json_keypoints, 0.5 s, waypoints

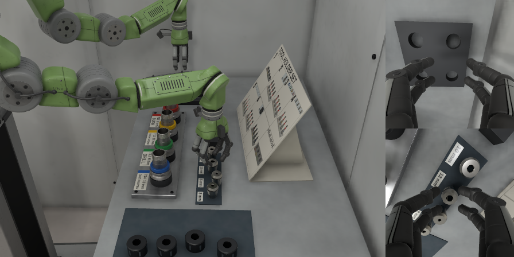R 584 -31 57, 0 0 -100, 84 54 0, 29, tips 18 -22 147, 18 22 146, -18 22 146, -18 -22 147. L 485 523 118, 0 0 -100, 6 100 0, 52, tips 18 34 147, 18 -34 147, -18 -34 146, -18 35 147. Base. Camera 532 -1003 812, 0 83 -55, 100 -1 -3
{"right": {"points": [583.4, -30.5, 177.1, 563.4, -43.7, 57.1, 604.5, -17.6, 57.2], "thumb": [18.3, -22.4, 146.6], "index": [18.4, 22.2, 146.3], "middle": [-18.4, 22.4, 146.4], "ring": [-18.4, -22.0, 146.5]}, "left": {"points": [485.5, 523.5, 238.4, 487.6, 559.1, 118.3, 483.0, 487.2, 118.5], "thumb": [18.4, 34.3, 146.5], "index": [18.4, -33.8, 146.8], "middle": [-18.4, -33.7, 146.1], "ring": [-18.4, 34.5, 147.0]}, "base": [0.0, 0.0, 0.000]}

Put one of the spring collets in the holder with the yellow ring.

{"right": {"points": [583.3, -32.5, 153.1, 571.9, -40.3, 33.1, 596.0, -25.0, 33.2], "thumb": [18.3, -10.9, 146.6], "index": [18.4, 11.0, 146.3], "middle": [-18.4, 10.2, 146.4], "ring": [-18.4, -10.7, 146.6]}, "left": {"points": [486.0, 523.2, 238.1, 488.1, 559.1, 118.1, 482.6, 487.4, 118.1], "index": [18.4, -34.3, 146.1], "middle": [-18.4, -34.4, 146.5], "ring": [-18.4, 34.4, 147.0]}, "base": [0.2, -0.2, 0.000]}
